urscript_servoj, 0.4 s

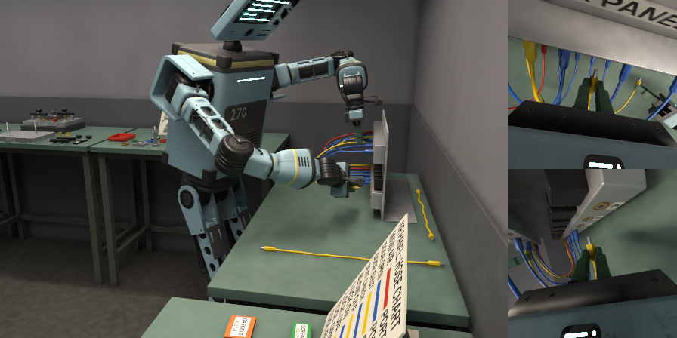R joints 70 22 -84 78 -62 32 -168, 484 73 86, 5 88 -47, 18 -47 -86, 12. L joints 119 48 -112 115 -93 77 -93, 440 239 217, 15 7 -99, 36 -93 -1, 12. Torso joints 503. Base. Camera 1088 -1404 577, -55 80 -26, 83 56 -1
servoj([1.2150, 0.3785, -1.4674, 1.3570, -1.0850, 0.5582, -2.9288]) # right
rq_move(226) # right
servoj([2.0710, 0.8443, -1.9579, 2.0157, -1.6203, 1.3433, -1.6206]) # left
rq_move(226) # left
set_torso([0.503])
set_base([0.000, 0.000, 0.0000])

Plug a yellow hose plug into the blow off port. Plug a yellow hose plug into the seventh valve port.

servoj([1.2124, 0.2497, -1.4994, 1.2745, -1.1318, 0.5068, -2.8797]) # right
rq_move(254) # right
servoj([2.0542, 0.8336, -1.9496, 1.9187, -1.6077, 1.3388, -1.7060]) # left
rq_move(255) # left
set_base([0.000, 0.000, -0.0001])
